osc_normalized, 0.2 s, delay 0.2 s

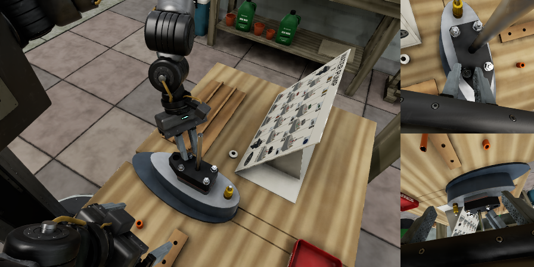R 469 -9 992, 17 56 -81, -96 29 0, 110. L 480 213 947, 34 -27 -90, -61 -79 0, 22. Base. Camera 602 -128 1468, -18 61 -77, 94 34 5

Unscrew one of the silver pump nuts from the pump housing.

[0.000, 0.000, 0.000, 0.000, 0.000, 0.000, -1.00, -0.002, 0.001, -0.003, 0.008, 0.001, -0.245, 0.60, 0.000, 0.000, 0.000]
